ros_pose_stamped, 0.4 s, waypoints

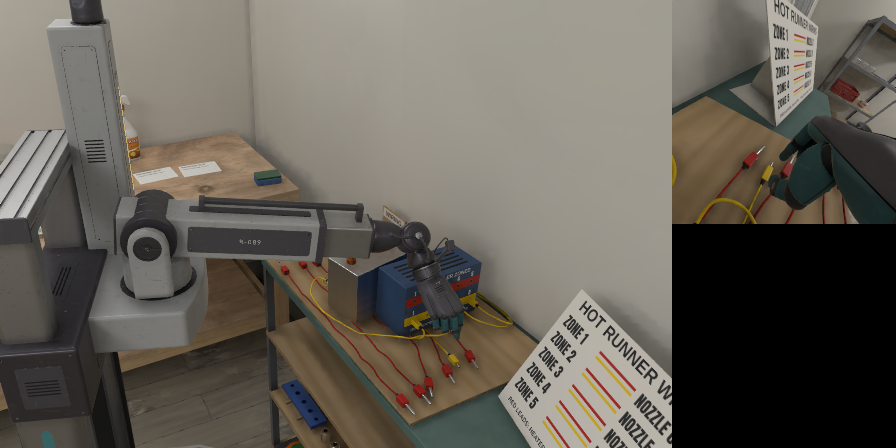R 694 -90 944, 19 6 -98, 28 -96 -1, 8, tips 15 28 122, 15 67 123, 6 36 87, -8 31 78, -18 32 70. Base. Camera 249 -1257 1884, 13 87 -48, 99 -14 1
pose: {position: {x: 0.6938, y: -0.0897, z: 0.9442}, orientation: {x: -0.985, y: -0.141, z: -0.097, w: 0.017}}
gripper: {position: 0.0085}
thumb: {thumb_x: 0.0151, thumb_y: 0.0282, thumb_z: 0.1219}
index: {index_x: 0.0153, index_y: 0.0674, index_z: 0.1229}
middle: {middle_x: 0.0059, middle_y: 0.0359, middle_z: 0.0870}
ring: {ring_x: -0.0084, ring_y: 0.0313, ring_z: 0.0781}
little: {little_x: -0.0184, little_y: 0.0324, little_z: 0.0701}
base: {forward: 0.0000, left: 0.0000, turn_left: 0.000}

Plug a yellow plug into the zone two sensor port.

pose: {position: {x: 0.7004, y: -0.0970, z: 0.9389}, orientation: {x: -0.993, y: 0.078, z: -0.091, w: -0.009}}
gripper: {position: 0.0082}
thumb: {thumb_x: 0.0153, thumb_y: 0.0282, thumb_z: 0.1219}
index: {index_x: 0.0152, index_y: 0.0680, index_z: 0.1232}
middle: {middle_x: 0.0058, middle_y: 0.0360, middle_z: 0.0871}
ring: {ring_x: -0.0084, ring_y: 0.0315, ring_z: 0.0772}
little: {little_x: -0.0182, little_y: 0.0322, little_z: 0.0712}
